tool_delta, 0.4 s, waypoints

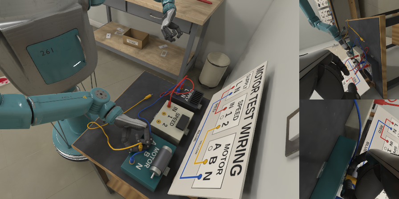R 12 528 211, 28 44 -85, 96 -3 29, 0, tips 17 35 105, 22 55 107, 6 45 63. L 163 415 717, 66 50 -57, 65 1 76, 12, tips 17 -28 106, 17 -66 108, 6 -44 74. Base. Camera 579, 5 77 64, 100 -7 0

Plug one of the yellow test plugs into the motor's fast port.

R498499498500500499500t502514493i499487492m500500500 L500500501501502501501t500501500i500500500 B500500500
